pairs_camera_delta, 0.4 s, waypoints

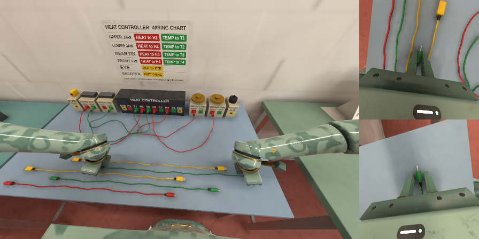R 290 232 494, 43 63 65, -6 74 -67, 27. L -352 204 520, -41 59 69, 6 -74 67, 12. Base. Camera 536, 0 -68 -73

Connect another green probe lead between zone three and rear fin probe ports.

R: position x=+0 y=+0 z=+0 rotation rx=-0.3 ry=-0.4 rz=-0.3 grip=-21 | L: position x=+0 y=-1 z=+0 rotation rx=+0.0 ry=-0.3 rz=+0.3 grip=-12 | base forward=+0 left=+0 turn_left=+0.0
